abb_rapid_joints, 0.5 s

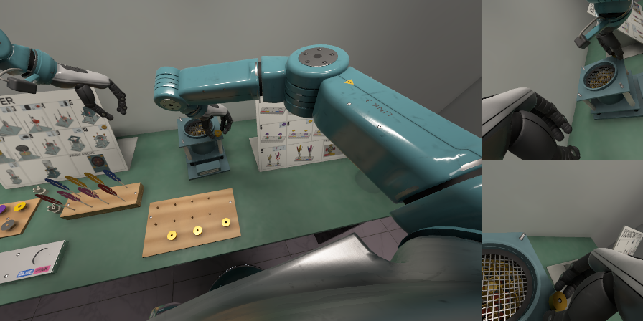R joints 101 4 -100 72 68 -107 132, 567 -81 155, 0 0 -100, 39 -92 0, 30, tips 16 24 124, 22 69 125, 4 69 125. L joints 83 29 -44 68 76 -85 -24, 634 189 253, 0 0 -100, -59 80 0, 19, tips 15 -30 125, 21 -64 126, 4 -64 125. Torso joints 267. Base. Head -19 53. Camera 155 -24 533, 57 -20 -80, -33 -95 0
T_ROB_R: MoveAbsJ [101.1,4.1,-100.0,72.0,68.3,-107.2,132.5], vmax, fine, tool0;
T_ROB_R: g_MoveTo 30.3;
T_ROB_R: Set_thumb [15.5,23.9,124.4];
T_ROB_R: Set_index [21.6,69.1,125.0];
T_ROB_R: Set_middle [3.9,69.4,124.9];
T_ROB_L: MoveAbsJ [83.3,29.1,-43.9,68.4,76.1,-84.5,-24.4], vmax, fine, tool0;
T_ROB_L: g_MoveTo 19.4;
T_ROB_L: Set_thumb [15.0,-29.8,124.5];
T_ROB_L: Set_index [21.2,-64.3,125.8];
T_ROB_L: Set_middle [3.7,-64.1,125.1];
Set_torso [266.8];
Set_base [0.0,0.0,0.0];
Set_head [-19.0,52.8];

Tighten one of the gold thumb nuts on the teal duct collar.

T_ROB_R: MoveAbsJ [102.7,8.7,-100.5,81.3,64.7,-102.3,124.1], vmax, fine, tool0;
T_ROB_R: Set_thumb [15.4,24.0,124.4];
T_ROB_R: Set_index [21.6,69.2,125.0];
T_ROB_R: Set_middle [3.9,68.9,124.8];
T_ROB_L: g_MoveTo 19.5;
T_ROB_L: Set_thumb [15.0,-29.9,124.5];
T_ROB_L: Set_index [21.2,-64.7,125.8];
Set_base [0.0,-0.1,0.0];
Set_head [-18.8,52.8];
